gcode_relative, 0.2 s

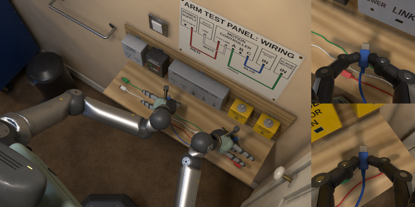R 698 -203 126, 63 -22 -74, -29 -96 4, 9, tips 0 -14 144, 23 104 128, 0 13 146, -23 100 132. L 641 107 124, 54 40 -74, 56 -83 -4, 9, tips 0 16 144, 23 -103 128, 0 -11 145, -23 -102 130. Base. Camera 227 -325 1395, 26 33 -91, 71 -70 -5

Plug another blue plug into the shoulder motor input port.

T1 G91 G1 X3.2 Y-1.6 Z3.7 A0.1 B-0.4 C7.1 S0.6
T2 G91 G1 X11.9 Y-43.0 Z3.7 A0.3 B-0.1 C-5.9 S0.0
